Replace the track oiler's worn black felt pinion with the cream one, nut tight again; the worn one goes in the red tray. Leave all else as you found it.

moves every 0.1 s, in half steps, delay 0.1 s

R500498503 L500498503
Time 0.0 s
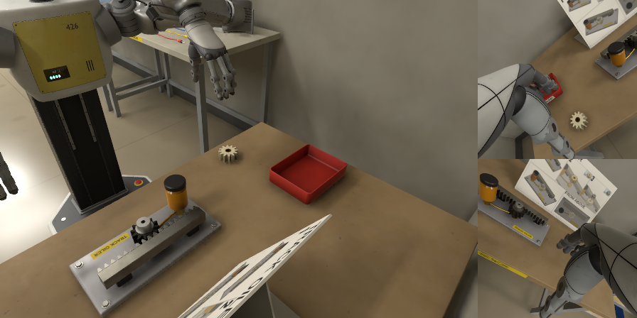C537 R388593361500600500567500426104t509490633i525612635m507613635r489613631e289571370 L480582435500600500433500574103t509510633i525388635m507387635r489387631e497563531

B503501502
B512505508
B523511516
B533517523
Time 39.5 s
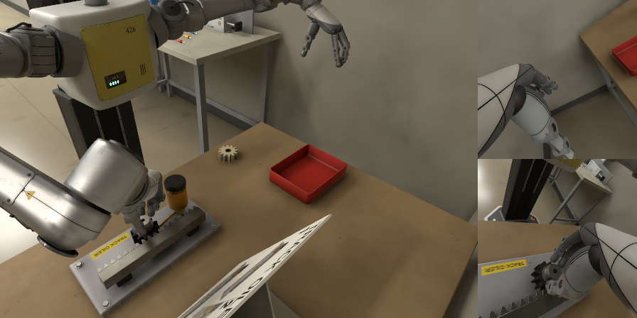C537 R453615353498600499520501598032t515526634i526575635m507575635r489543571e371542351 L562582486500600500420500560103t509510633i525388635m507387635r489387631e522558586

R497498503502616496500
R497498503502606496500
R498500501502572496500
R498498501500532497500
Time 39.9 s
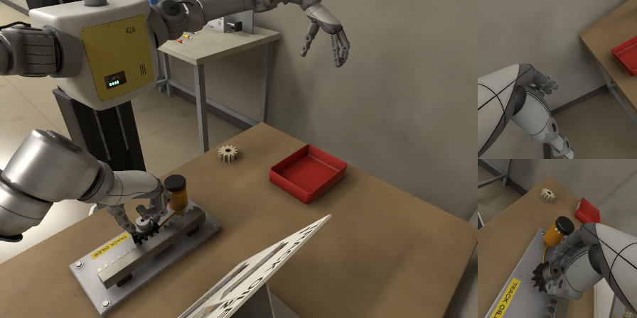C537 R453615353499600500584501555032t515526634i526575635m507575635r489543571e354538353 L562582487500600500420500560103t509510633i525388635m507387635r489387631e522558586

hold
hold
hold
hold
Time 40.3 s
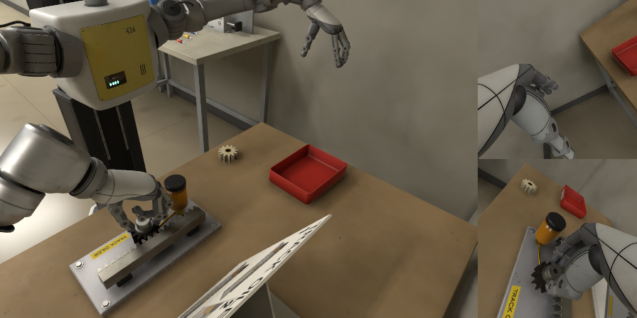C537 R453615353500600500587500549032t515526634i526575635m507575635r489543571e353538354 L562582486500600500420500560103t509510633i525388635m507387635r489387631e522558585

Rt501504500i500498500m500497500
Rt501506500i500495500m500495500
R498500501t501506500m500495500
R498500501500498500500t501505500i499495500m500495500
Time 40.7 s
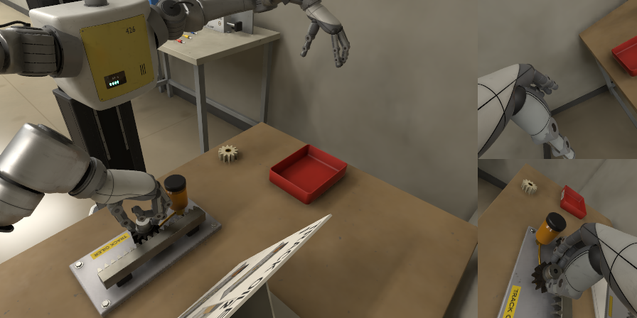C537 R453615353500600500587500549025t515530635i526571635m507571635r489543571e353538354 L562582486500600500420500560103t509510633i525388635m507387635r489387631e522558585

Rt500499500i500495500m500495500
R498498501500490500500t501509497i499497499m500496498
R498498501500464500500t503527490i498490496m499489494r500501497e530506492
R498500501500434500500t505540482i497484493m499483491r500500497
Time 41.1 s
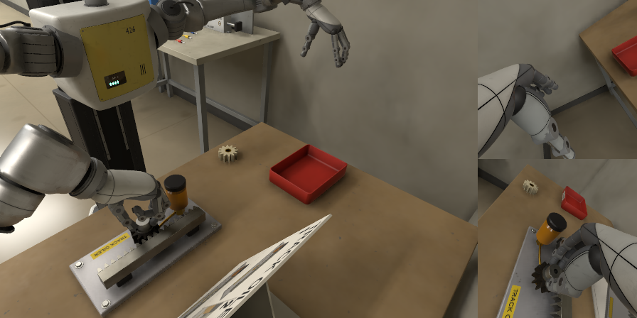C537 R453615353500600500584500554020t515532634i526568635m507569635r489543571e355539353 L562582487500600500420500560103t509510633i525388635m507387635r489387631e522558586

R500498503500406500500t505539482i498483493m499481491r500500497
R501496502500388500500t505541481i497482493m499480491r500500497
R501496502500382500500t505540481i497482493r500500497
R501496504500380500500t504538482i497483494m500481491r500500497e622510504
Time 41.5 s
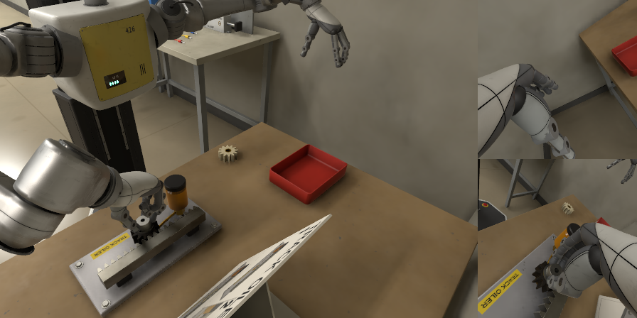C537 R452615352500600500531500595017t516534634i525567635m506568635r489544566e372543350 L562582486500600500420500560103t509510633i525388635m507387635r489387631e522558586

R501496504498380501500t504535484i498484494m500482491r500501497
R501496504497380503500t503533486i498486495m500483492r500501497
R500496506498380501500t503531487i498487495m499485493r500501497
R500496506498380501500t502529488r500501498
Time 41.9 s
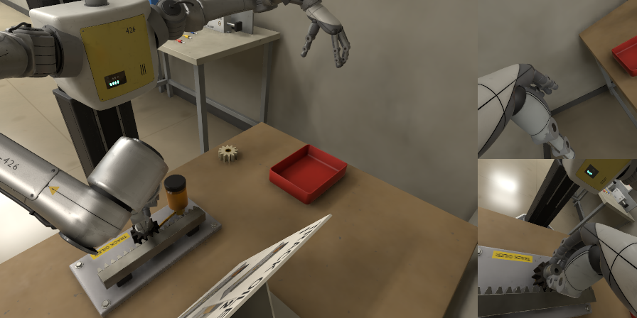C537 R453615352501600500449500586018t516534634i525567635m507568635r489545563e392543353 L562582486500600500420500560103t509510633i525388635m507387635r489387631e522558586

R498496504497380503500t502528489i498489496m499486494e563474525
R498496504497380503500t502528489m499487494r500502499
R498494504497380503500t502528489e533450527
R498494504498380501500t502528489m500487494e516442525
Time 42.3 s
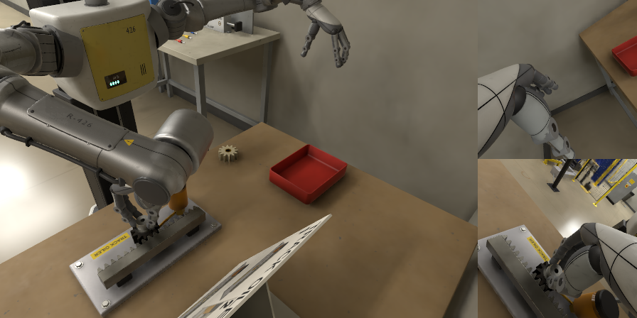C537 R453615352501600500402501519018t516533634i525567635m506568635r489547561e400536358 L562582487500600500420500560103t509510633i525388635m507387635r489387631e522558586

R497494505498380501500t502529489m500486494
R495496504498380501500t502530488i498487496m500485493
R494496502498380501500t502531488
R494494502500380500500t502530488
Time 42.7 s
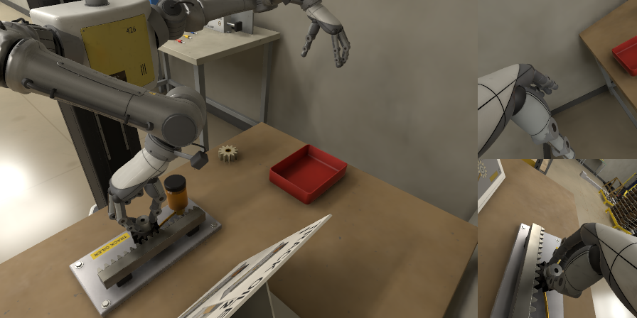C537 R453615353500600500421500438018t516534634i525567635m507568635r489547560e395527359 L562582487500600500420500560103t509510633i525388635m507387635r489387631e522558586

R496494501500380500500t502530488
R496494501499380498500t501529488
R496494501499380498500t501529489i498488496
R496494501499380498500t501529489m499486494e384504491
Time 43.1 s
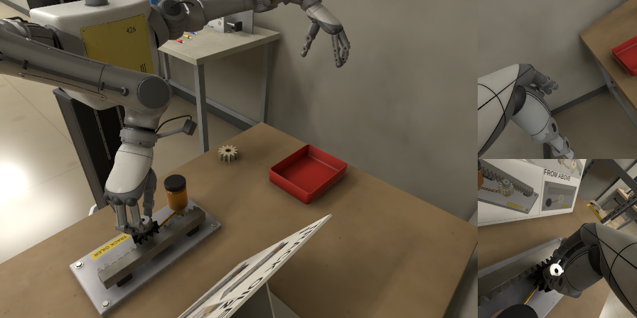C537 R453615353499600500495500400018t516534634i525567635m507568635r489547560e377525357 L562582487500600500420500560103t509510633i525388635m507387635r489387631e522558586

R496494501502380499500t501528489
R496494501502382499500t501528489i499488496
R494494500500392497500t500527490e405524503
R497494500502406496500t500527490
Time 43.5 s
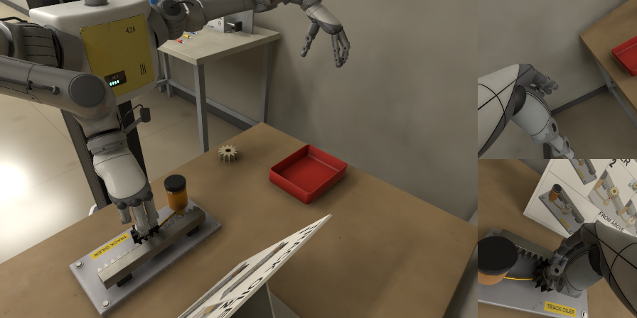C537 R453615353498600500570502429018t516534634i526567635m506569635r489547560e355528356 L562582486500600500420500560103t509510633i525388635m507387635r489387631e522558586

R499494498502438496500t500527490
R499494498500474494500t500527490
Rt500527490i498489496
Rt500526490
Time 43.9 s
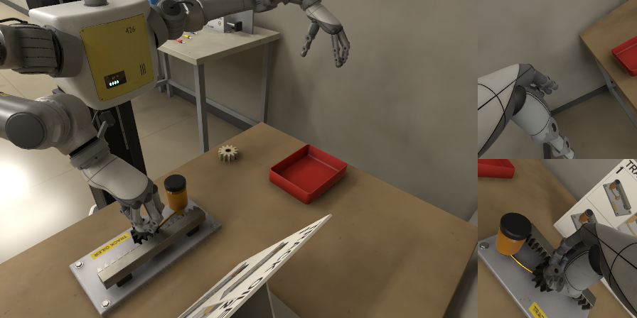C537 R453615353499600500591500459018t516534634i526567635m506569635r489547560e350530357 L562582487500600500420500560103t509510633i525388635m507387635r489387631e522558586

Rt500522492i498491497m500488495
Rt500510497i499496499m500495498
R499494498500502500500t500499500i500501500m500501500
R498494501500524500500
R498496501500552500500i500501500
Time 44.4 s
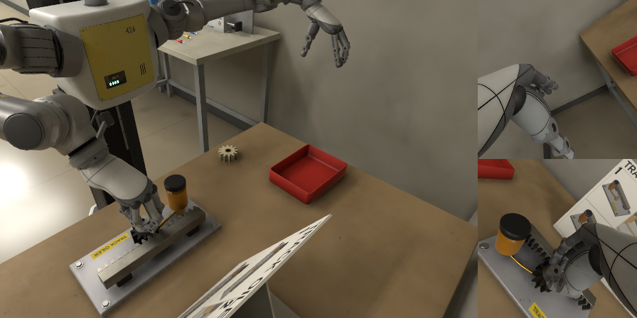C537 R453615353500600500588500453022t515531634i526569635m506570635r489547560e350530357 L562582486500600500420500560103t509510633i525388635m507387635r489387631e522558586

R498498501500584500500t500500499m500501500e560488493
R500498500498608501500t500498500i500502500m500502500
R500498500498624501500t499494500i500505500m500505500r500499502
R501498502497626503500i499506500m500504500r500497506
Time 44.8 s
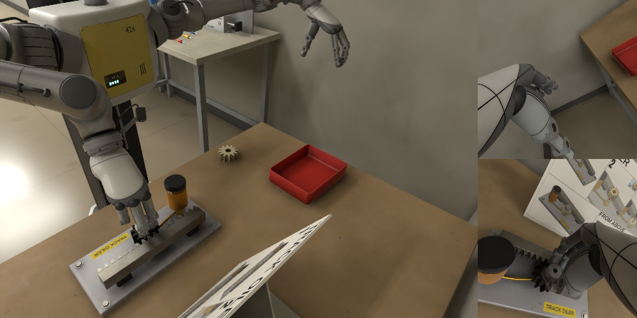C537 R453615353501600502537501407027t515529634i526572635m506573635r489547561e365527356 L562582487500600500420500560103t509510633i525388635m507387635r489387631e522558585

R500498503497626503500i499503500m501502500r500497507e636496508
R498500504498626504500t500499500r500498507e629496516
R497500503498626504500t500501500r500499505
R498498501500626503500r500500503e595522513
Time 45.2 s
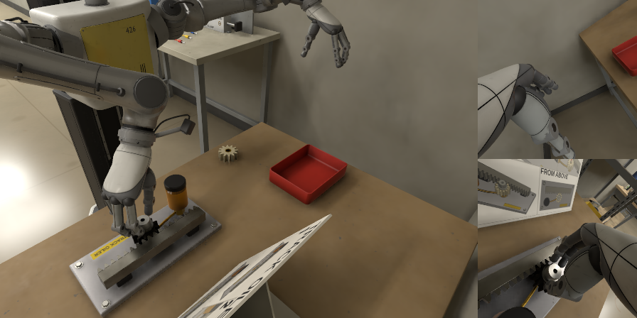C537 R453615353501600501450501413033t515526634i525575635m507575635r489543570e389527358 L562582487500600500420500560103t509510633i525388635m507387635r489387631e522558586

R498500501500626503500
R497500500500624503500
R497502500501624502500e538538499
R497502500500626500500
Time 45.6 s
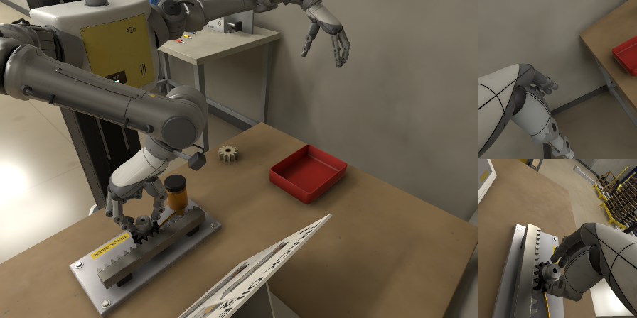C537 R453615353500600500401500484032t515527634i525575635m507575635r489544571e400534358 L562582487500600500420500560103t509510633i525388635m507387635r489387631e522558586

R497500500500626500500
R496500501502626499500e484538482
R496500498502626499500
R496500498502626499500
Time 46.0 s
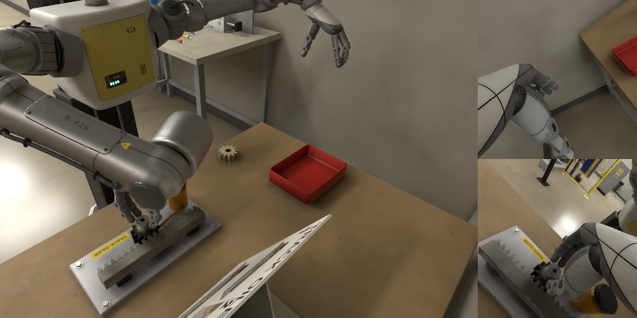C537 R453615353500600499426501567032t515527634i525575635m507575635r489544571e396540355 L562582487500600500420500560103t509510633i525388635m507387635r489387631e522558586

R497500500502626499500
R497498500502626499500e409504483
R496498501502626496500
R496498501502626496500
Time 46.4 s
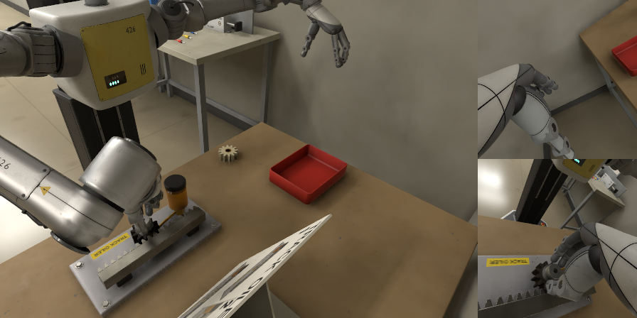C537 R453615353499600499505501600032t515527634i525575635m507575635r489544571e378541351 L562582487500600500420500560103t509510633i525388635m507387635r489387631e522558586

R496498501502622496500
R497498500502612496500
R498496501502576496500
hold
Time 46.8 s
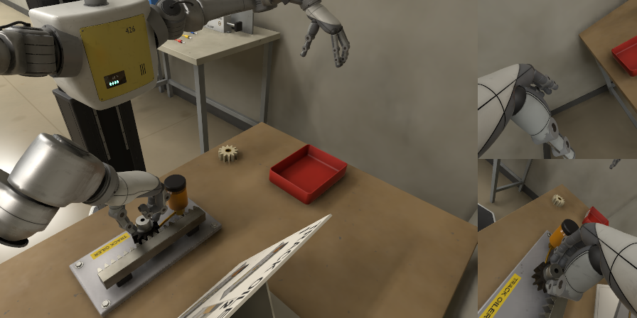C537 R453615353499600500571501570032t515527634i525575635m507575635r489544571e359539352 L562582487500600500420500560103t509510633i525388635m507387635r489387631e522558586

R498498501500508497500
hold
R498498501
hold
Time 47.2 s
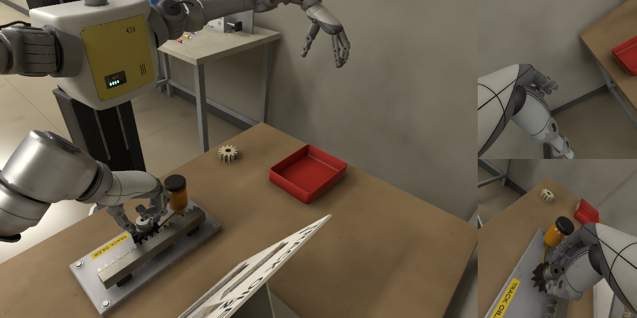C537 R453615353500600500574500567032t515527634i525575635m507575635r489544571e357539352 L562582486500600500420500560103t509510633i525388635m507387635r489387631e522558586

hold
hold
R500498500
hold
hold
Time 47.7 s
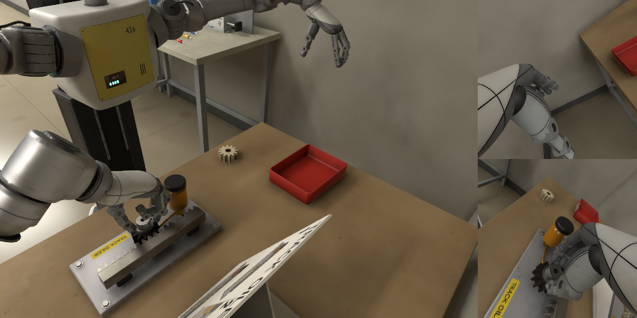C537 R453615353500600500574500567032t515527634i525575635m507575635r489544571e357539352 L562582486500600500420500560103t509510633i525388635m507387635r489387631e522558586

hold
Rt500502500i500498500m500497500
R498498501500498500500t501505500i500494500m500495500
Rt501508500i500496500m500495500
Rt501503500i500495500m500495500
R498498501500498500500t500498500i500496500m500495500
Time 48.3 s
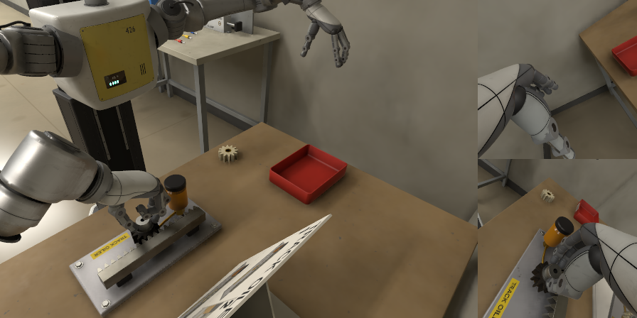C537 R453615352500600500573500568023t515531634i525570635m507570636r489544571e358539352 L562582486500600500420500560103t509510633i525388635m507387635r489387631e522558586

R498498501500490500500t500500499i501500500m500499500
R498500501500464500500t502518495i499493498m500493497r500500499e540504495
R498500501500432500500t504535487i497484494m499485492r500500497
R498498501500404500500t506544478i496477490m499478488r500500497
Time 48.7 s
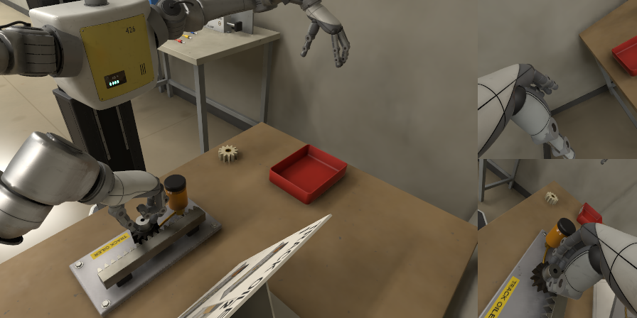C537 R453615352500600500560500580019t516533633i526569635m507567635r489544570e364540352 L562582487500600500420500560103t509510633i525388635m507387635r489387631e522558586

R500498503498388501500t505542479m499479489r500500497
R498498504498382501500t505541480i496478491r500500497
R495496504498380501500t504538482i497480492r500500497e615506512
R496498501498380501500t504535485i498482494m496481491r500501497
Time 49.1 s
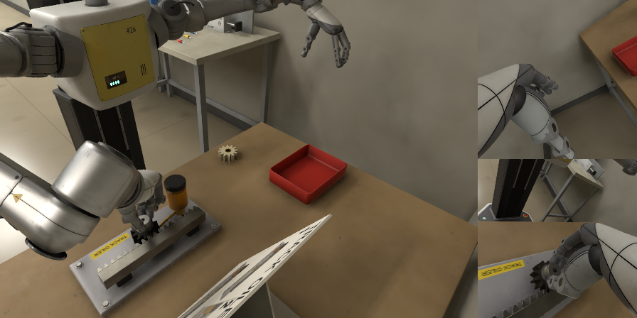C537 R453615353502600500486500599018t516534634i525568635m509567635r489544566e384543352 L563582487500600500420500560103t509510633i525388635m507387635r489387631e522558586

R496498501497380503500t503532487i498484495m497483492r500501497
R496496501497380503500t503529489i497485495m498486493r500501497
R497498500497380503500t502526490i498486495m499489494r500501497e562472526
R497498500497380503500t502524491i499487495m499490495
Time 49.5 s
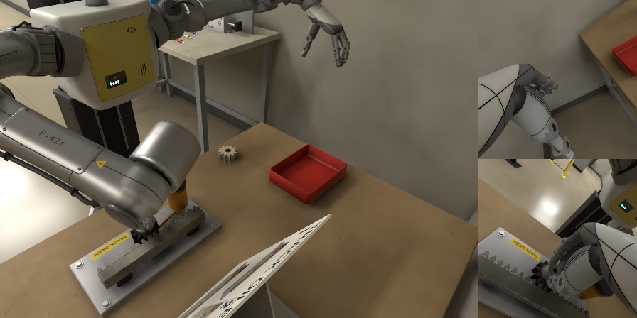C537 R453615353501600501416500554018t516533634i525569635m507566635r489545562e398539356 L563582487500600500420500560103t509510633i525388635m507387635r489387631e522558586

R497496500498380501500t502523492i499488496m500490496r500501499
R496496498498380501500t502524492i498487496r500501499
R497496497498380501500t502526490i497486495m500489495e488460510
R497496497499382498500t502527490
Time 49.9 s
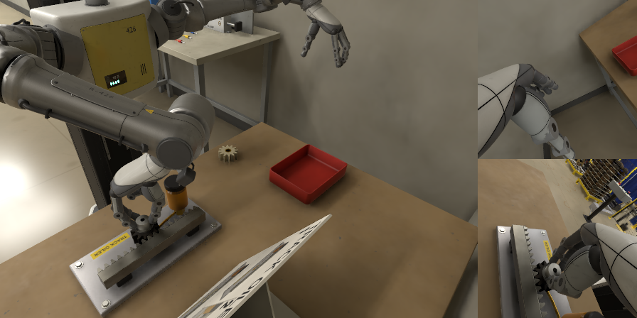C537 R453615353500600500404500471018t516533634i526568635m507566635r489546560e399531359 L562582487500600500420500560103t509510633i525388635m507387635r489387631e522558586

R499496498499382498500t502526490
R500496497500382500500t502528489i498485495e439468497
R500496497500380500500t502529489m500488495
R500496497499380498500t502530489
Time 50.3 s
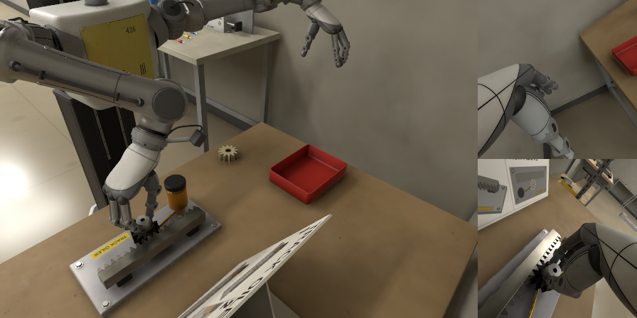C537 R453615353499600501459500409018t516533634i525568635m506566635r489546560e386525358 L562582487500600500420500560103t509510633i525388635m507387635r489387631e522558585

R502496499500380497500t502530489e392496490
R502496499502380499500t502529489
R501494502502382499500t501528489i499486495m499489495
R500496503500390497500t501527490i499487496
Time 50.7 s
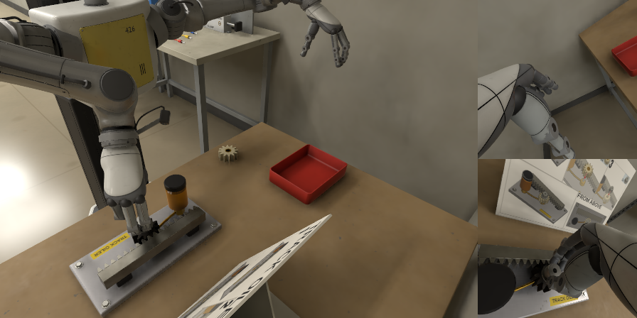C537 R452615352498600500542501409018t516533634i525568635m507566635r489546560e363526356 L562582486500600500420500560103t509510633i525388635m507387635r489387631e522558585

R500496503502404496500t501526490m499490495e418520502
R500496503502442496500t501526491
R501494502502478496500t500525491m500491496
Rt500525491
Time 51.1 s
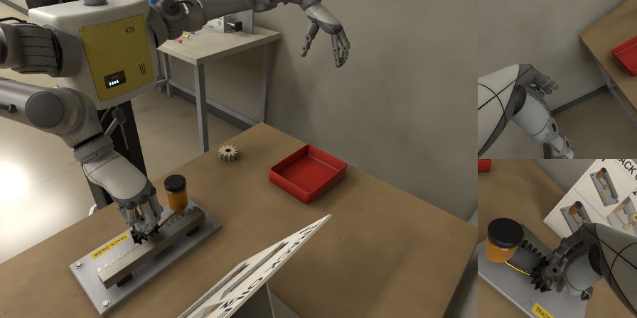C537 R453614352499600499584500446017t516533634i526568635m506565634r489546560e352529357 L562582486500600500420500560103t509510633i525388635m507387635r489387631e522558586

Rt500525491i498488496
Rt500519494i498491497m500494498
Rt500506498i499497499m500498499
R500498503502508499500t500499500i500501500m500500499
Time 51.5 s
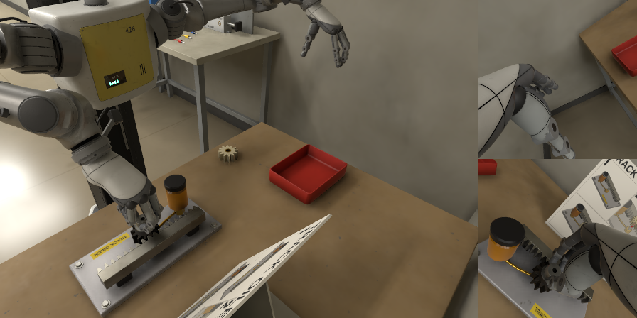C537 R453614352500600500584500446018t516533634i526568635m506565635r489546560e352529357 L562582486500600500420500560103t509510633i525388635m507387635r489387631e522558586

R500498503500532500500m500501500
R500500503500560500500i500501500
R500500503501592502500t500500499i500501500m500501500
R500500503500616500500t500498500i500503500m500503500e616476501
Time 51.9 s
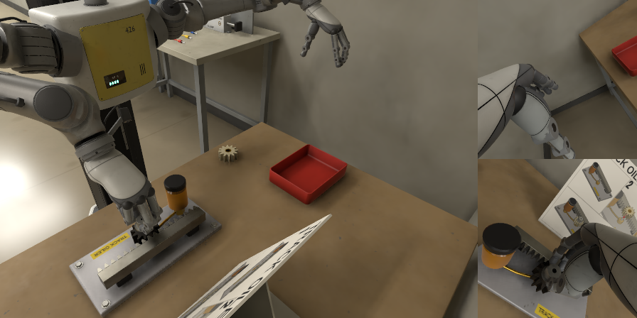C537 R453614353500600501566500425022t515530634i526570635m506567635r489546560e360527356 L562582487500600500420500560103t509510633i525388635m507387635r489387631e522558586

R500500503498626501500t499495500i500505500m500507500r500499503
R500498500497628503500m500508500r500499506
R497500500498628504500t500498500m500505500r500499507e628506511
R497500500498626504500m501501500r500499506
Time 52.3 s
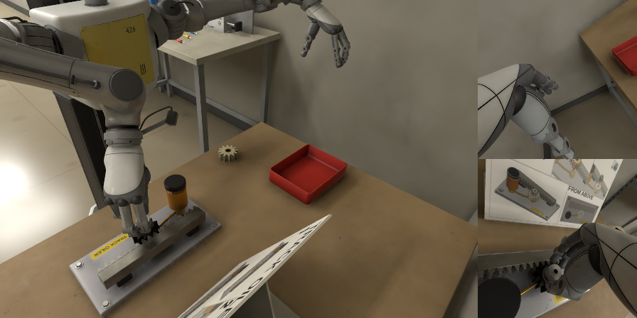C537 R453615353501600501485501401032t515526634i526575635m506575635r489545564e384525358 L562582487500600500420500560103t509510633i525388635m507387635r489387631e522558586

R497500503498620504500i499500500r500499505
R497502503500608503500r500499503
R497500500498570501500m500500501r500499502
hold
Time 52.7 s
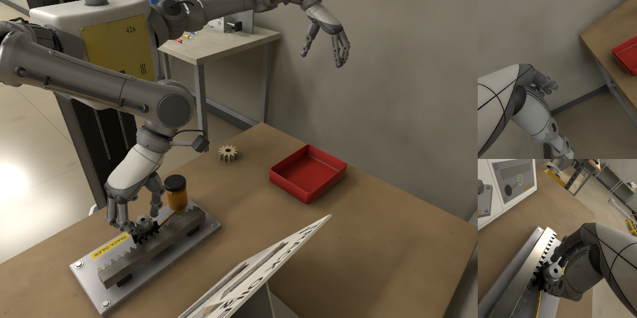C537 R453615353501600500419501442032t515526634i525575635m507575635r489544570e397530359 L562582487500600500420500560103t509510633i525388635m507387635r489387631e522558586

R496498501
hold
hold
hold
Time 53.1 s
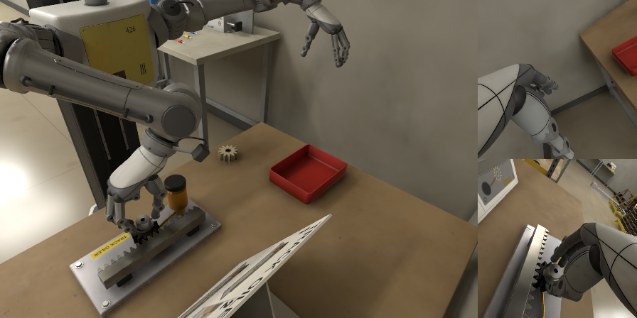C537 R453615353500600500416500446033t515526634i525575635m507575636r489543571e397530359 L562582487500600500420500560103t509510633i525388635m507387635r489387631e522558586

R497500500500502500500
R496500498
hold
hold
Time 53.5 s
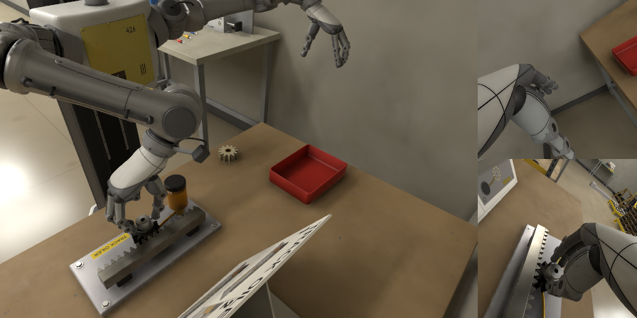C537 R453615352500600500416500446032t515526634i525575635m507575636r489543571e397530359 L562582487500600500420500560103t509510633i525388635m507387635r489387631e522558586

hold
Rt500503500i500497500m500496500
R497498500500498500500t501506500i500493500m500494500
Rt501509500i500495500m500494499
Rt501504500i500495500m500494499
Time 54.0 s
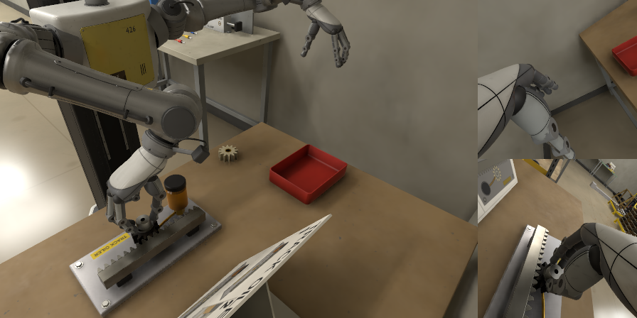C537 R453615352500600500416500446023t515531634i525570635m507570636r489543571e397530359 L562582487500600500420500560103t509510633i525388635m507387635r489387631e522558586

R498500501500498500500t500506498i500496499m500496498
R497500500500492500500t502524491i498488496m499488495r500501498e504494505
R497498500500464500500t505539482i497481492m499481491r500500497
R496496501500434500500t505542479i497479491m499480490r500500497
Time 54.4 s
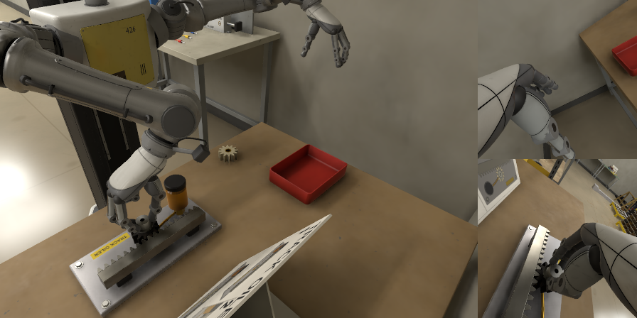C537 R453615352500600500422500437018t516533633i525567635m507568635r489544569e396529359 L562582487500600500420500560103t509510633i525388635m507387635r489387631e522558586

R496496501500408500500t505542479i497478491m499479490r500500497
R496496498500394500500t505541479i497480492r500500497
R496496498500386500500t504539481i496481493m499480491r500500497e416484491
R494496500500382500500t504536484i497484494m500482492r500501497
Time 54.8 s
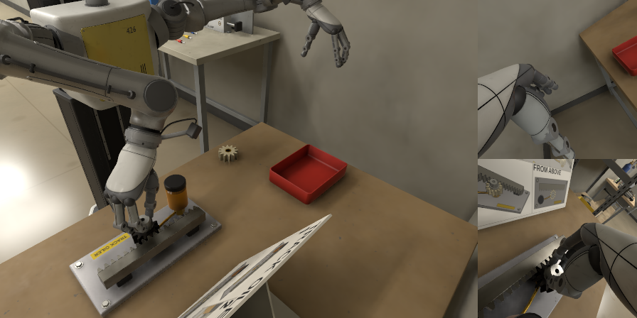C537 R454615353499600500482500402016t516534633i526563634m505568635r489544565e384525358 L563582487500600500420500560103t509510633i525388635m507387635r489387631e522558586

R489494499502382499500t503532486i497490496m501483492r500501497
R493494498502382496500t502529489m502486493r500501497e377512495
R499496498500384497500t502526490i497487495m501488494
R503496500502388499500t501522492m501492496r500501498
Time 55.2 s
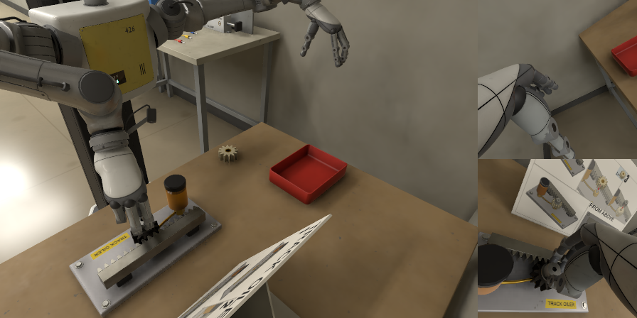C537 R451615352499600500559501419015t516535633i526570635m506563634r489545562e360527356 L562582486500600500420500560103t509510633i525388635m507387635r489387631e522558585

R505494503502398499500t501520493i498484495m501495497
R507494508502410496500t501521492i498481494m501497498r500501499
R506492510502436496500t501523491i498480494
R505492512502468496500t501525490i497478493
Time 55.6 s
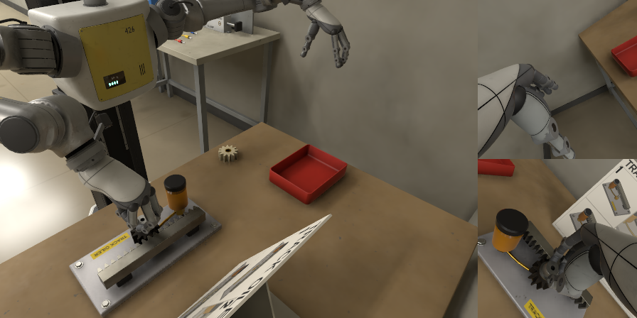C537 R452615351499600499595501468013t516536633i527571636m506559632r489546560e348532356 L562582486500600500420500560103t509510633i525388635m507387635r489387631e522558585

R505492512t501527489i496477492m500498500
Rt501527490m500499500
Rt501526490
Rt500514496i498489497
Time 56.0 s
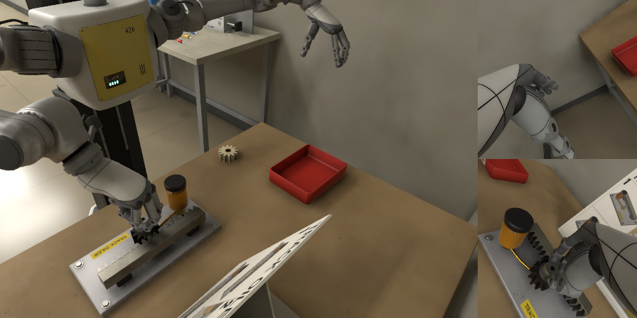C537 R452614351500600499596500473013t516536633i527570636m506559632r489546560e347533356 L562582486500600500420500560103t509510633i525388635m507387635r489387631e522558586

Rt500500499i499500500
Ri500501500m500501500e510494499
R503496510503502500500t500500499i500501500
R502498511503518500500i500501500m500502500
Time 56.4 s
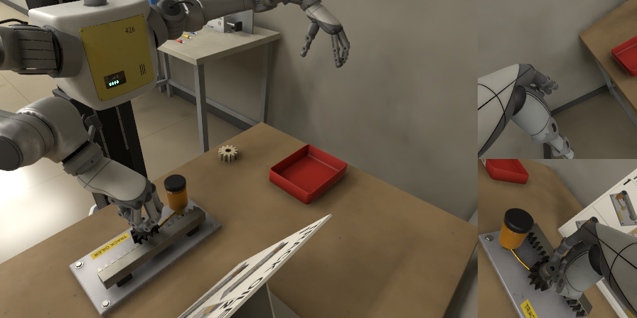C537 R452614351500600499596500473016t516533633i527572636m506559632r489546560e347532357 L562582486500600500420500560103t509510633i525388635m507387635r489387631e522558586

R502500511503544500500t500500501m500502500
R502500511501570502500t499496500i500505499m501506500r500500501
R502498509500592500500t499494501m501512502r500498505
R502498506498606501500t499494500i499502499m502513502r500499506
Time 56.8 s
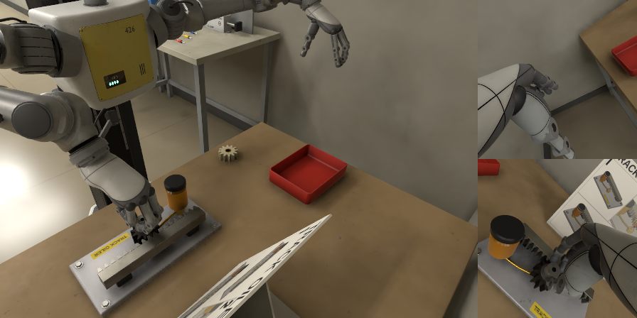C537 R452615352500600501575501434027t515529633i526576635m506568633r489545562e354528357 L562582487500600500420500560103t509510633i525388635m507387635r489387631e522558586

R501498502498616501500t500498500i499499500m501511502r500499506
R501498502498624501500m500503501r500499506
R500500500497626503500t500501500i500499500m500498500e637492506
R500500500497624503500t500500501i500499500m500497500r500499503
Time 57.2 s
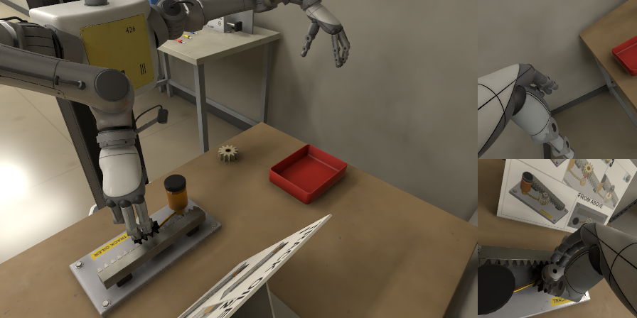C537 R453615352501600501501501400033t515527633i526575635m507576635r489544570e376525357 L562582487500600500420500560103t509510633i525388635m507387635r489387631e522558586

R500500503498620504500
R498500504500606503500
R497500503500564503500
R496500501498526501500
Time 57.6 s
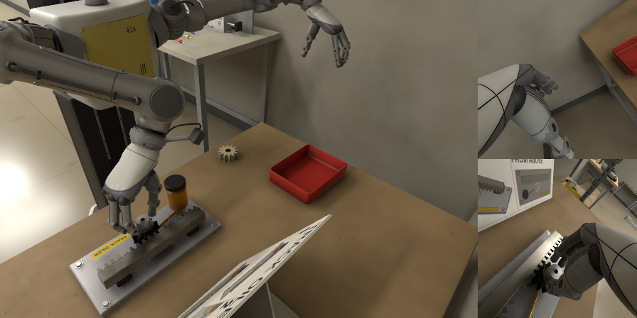C537 R453615352501600500437501422032t515527634i526575635m507575635r489543571e392528358 L563582487500600500420500560103t509510633i525388635m507387635r489387631e522558586

hold
hold
hold
Rt500501500
